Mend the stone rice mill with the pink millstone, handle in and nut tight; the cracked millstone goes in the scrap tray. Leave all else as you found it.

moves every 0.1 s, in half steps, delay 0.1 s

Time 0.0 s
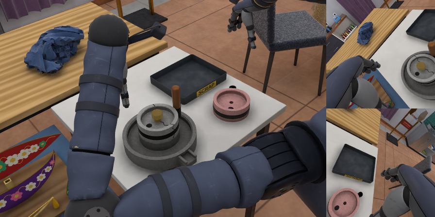C541 R547624471500600500463500593096t515488623i521606624m504606625r487607622l472604602e630603470 L462618407500600500537500407096t515512623i521394624m504394625r487393622l472396602e461616320

hold
B500500505
B500500519
B500500537
L497500495 B500500552
R496498496 B500500561
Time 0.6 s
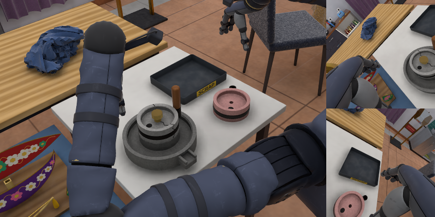C541 R539624467500600500456500590096t515488623i521606624m504606625r487607622l472604602e623603471 L459618397500600500544500410096t515512623i521394624m504394625r487393622l472396602e463616313

B500500564
B500500559
B500500549
B500500534
B500500516
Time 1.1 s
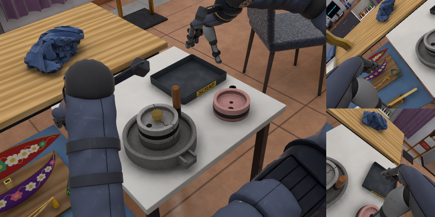C541 R516624452500600500438500578096t515488623i521606624m504606625r487607622l472604602e597603474 L452618366500600500562500422096t515512623i521394624m504394625r487393622l472396602e475617285

R502502503 L502500506
hold
R504500502
hold
hold
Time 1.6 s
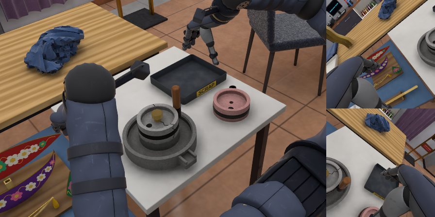C541 R515624451500600500437500577096t515488623i521606624m504606625r487607622l472604602e594603474 L452618365500600500563500422096t515512623i521394624m504394625r487393622l472396602e478616281

hold
hold
hold
Ri501500500r500495501
Rm501500500r500472499l501485506
Ri502500500m502500500r501440477l505454502
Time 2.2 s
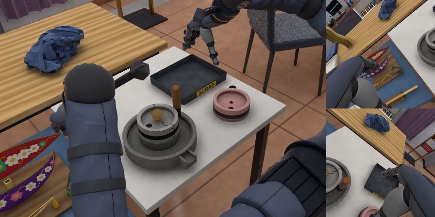C541 R515624451500600500437500577096t515488623i521606624m504606625r487606622l472604602e594603474 L452618364500600500563500422096t515512623i521394624m504394625r487393622l472396602e478616281

Rr502442452l507437477
Rr505468448l506454454
Rr502494469l504483460
Rr500500490l501499482
Rr500500498l500501494
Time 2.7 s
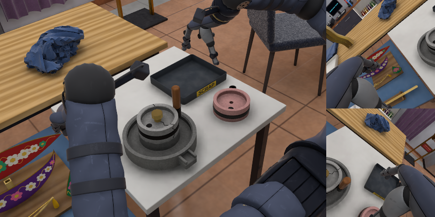C541 R515624451500600500437500578096t515488623i523606624m506606625r490540569l478538567e594603474 L452618364500600500563500422096t515512623i521394624m504394625r487393622l472396602e478616281

R497504499500498500500t500506501i500490501m500493500r500500498l501501496
R485512495500492500500t500512501i500485501m500488500e502492499
R474524493500484500500t500513501i501487500m500488500e501492497
R465532489500480500500t500513500i501489500m500488500
R459540488500476500500t500512500i500495500m500488500
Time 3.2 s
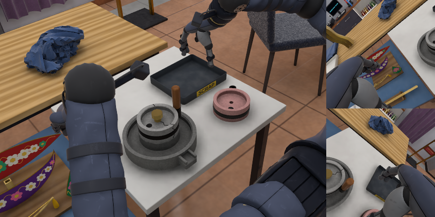C541 R512626450500600500432500573079t515499624i523591625m506595625r490540566l479539560e594602474 L452618364500600500563500422096t515512623i521394624m504394625r487393622l472396602e478616281

R455540488500474500500t500506500i500494500m500489500
R455540488498474501500t500505500i500495500m500495500
R455542485499474503500t500503500i500498500
R458540486501476502500t501519498i499492499m500493498r500500498l500500498
R469528491500482500500t500502500i500498500m500498500r499500500l500500499
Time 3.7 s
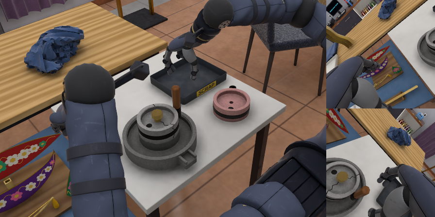C541 R500637446500600500417500555057t515510624i524582625m506583625r490540566l479539560e588609473 L452618364500600500563500422096t515512623i521394624m504394625r487393622l472396602e478616281

R481518496500488500500i500501500m501500500r500500501l500499500
R493508497i500503501l500500501
hold
hold
R500500500
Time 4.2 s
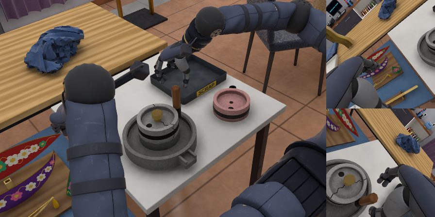C541 R495642445500600500412500547054t515513624i523582626m507581625r490540566l479539560e586612472 L452618364500600500563500422096t515512623i521394624m504394625r487393622l472396602e478616281

R500502500
R500510500
R502520499
R503528501
R503530501
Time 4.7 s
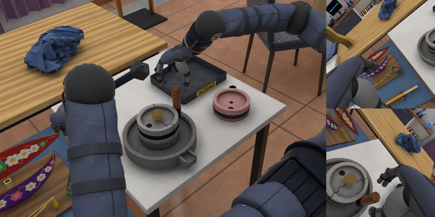C541 R495645445500600500412500547054t515512624i523581626m507581625r490540566l479539560e586613472 L452618364500600500563500422096t515512623i521394624m504394625r487393622l472396602e478616281

R503532498
R503530498
R503522501
R500514500
hold
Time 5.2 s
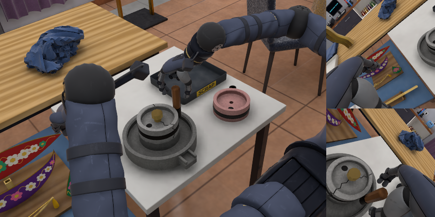C541 R496652445500600500412500547054t515512624i523581626m507581625r490540566l479539560e587617473 L452618364500600500563500422096t515512623i521394624m504394625r487393622l472396602e478616281

hold
hold
Rt500506500i500495499m500495500
hold
Rt500506500i500495500
Rt500504500i500496500m500496500
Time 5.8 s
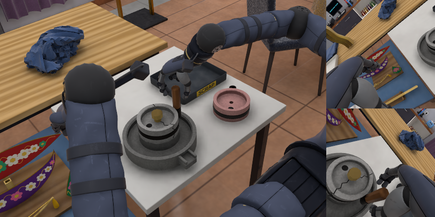C541 R495653445500600500412500547045t515517624i523577625m507577625r490540566l479539560e587618473 L452618364500600500563500422096t515512623i521394624m504394625r487393622l472396602e478616281

Rt500504500i500496500m500496500
Rt500504500i500495500m500496500
Rt500504500i500496500m500496500
Rt500504500i500496500m500496500
Rt500504500i500496500m500496500
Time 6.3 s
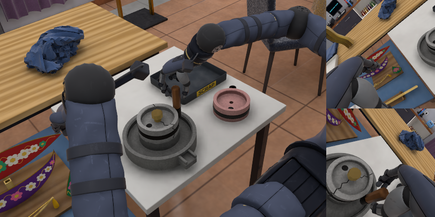C541 R495653445500600500412500547033t515523624i523570625m507571625r490540566l479539560e587618473 L452618364500600500563500422096t515512623i521394624m504394625r487393622l472396602e478616281

Rt500504500i500496500m500496500
Rt500504500i500496500m500496500
Rt500505500i500496500m500496500
Rt500505500i500496500m500496500
Rt499500500i500495500m500501500
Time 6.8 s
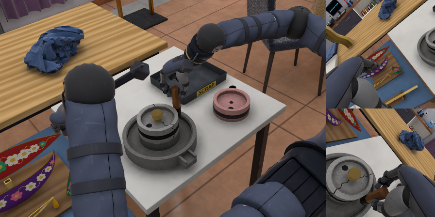C541 R495653445500600500412500547022t515528625i523565625m507565625r490540566l479539560e587618473 L452618364500600500563500422096t515512623i521394624m504394625r487393622l472396602e478616281

Rt500506498i500498499m499498499
Rt502525491i499490496m499489495r500500498l500500498
Rt505537484i498485494m499483493r500500497
Rt504534485i497484494l501500497
Rt504532486m499482492r500500497
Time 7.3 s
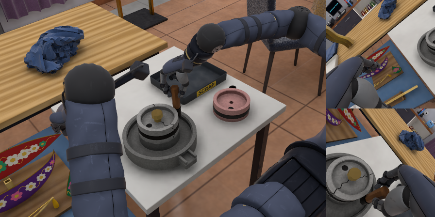C541 R495653445500600500412500547017t516532624i524562625m506565625r490540564l479539558e587618473 L452618364500600500563500422096t515512623i521394624m504394625r487393622l472396602e478616281

R502498499i497484494r500500497l501501497
R500494500r500500497
R500490500
R500488500r500500497l500500498
R502488499
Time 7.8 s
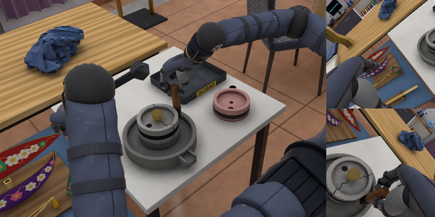C541 R495652445500600500412500547017t516532624i523562625m505564625r491540560l479540554e587617473 L452618364500600500563500422096t515512623i521394624m504394625r487393622l472396602e478616281

R502488499
R500490500t503532486r499501498l500501498
hold
hold
Rr500501499l500501499
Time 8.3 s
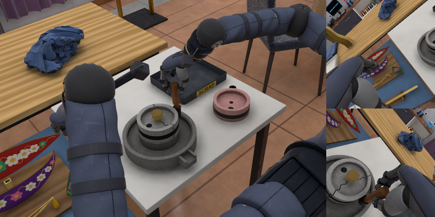C541 R495649445500600500412500547017t516532624i523562625m505564625r490541557l478541551e586616473 L452618364500600500563500422096t515512623i521394624m504394625r487393622l472396602e478616281

hold
R500494500
R500482500t502531486m501483492r500502499
R500470500
R501468502
R505470504
R517470513
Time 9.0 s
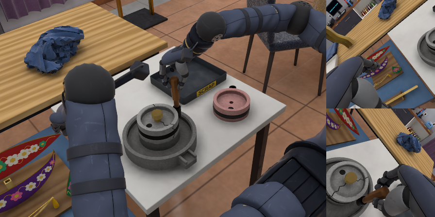C541 R495644445500600500412500547017t515532624i524562625m506565625r490543556l478542551e586613472 L452618364500600500563500422096t515512623i521394624m504394625r487393622l472396602e478616281

R534478528
R553490542
R564500552
R566510556
R563514555
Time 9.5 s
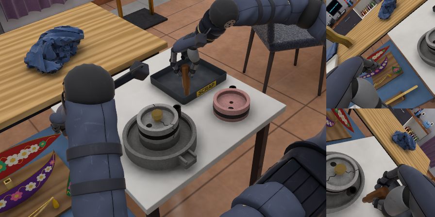C541 R506640453500600500412500547017t515532624i524562625m507565625r490543556l478542551e597612478 L452618364500600500563500422096t515512623i521394624m504394625r487393622l472396602e478616281

R562516553
R562516553
R565518554
R565518554
R563516555
